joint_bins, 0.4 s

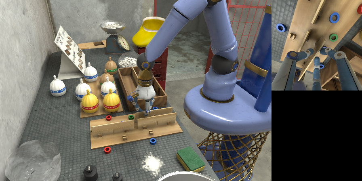R joints -21 24 -23 125 17 34 75, 427 2 68, 0 0 -100, 1 -100 0, 20, tips 0 -18 146, 16 9 146, -16 9 147. Torso joints 456. Base. Camera 618 690 632, -18 -83 -53, -98 22 -1

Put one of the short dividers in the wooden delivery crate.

129 130 129 128 130 126 127 12 128 132 128 124 126 128 132 126 128 128 128 128 128
